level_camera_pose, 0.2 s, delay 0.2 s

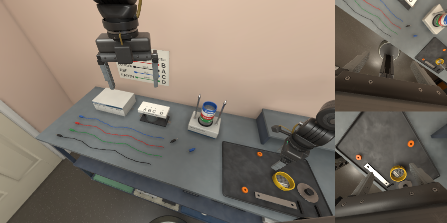R 496 575 263, 0 100 0, 67 0 74, 94. L -94 211 316, 0 100 0, 100 0 9, 110. Base. Camera 740, 0 72 70, 100 0 0
R624644316500600500567500574094 L476553329500600500600500509110 B500500500

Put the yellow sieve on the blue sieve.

R642658303500600500567500574094
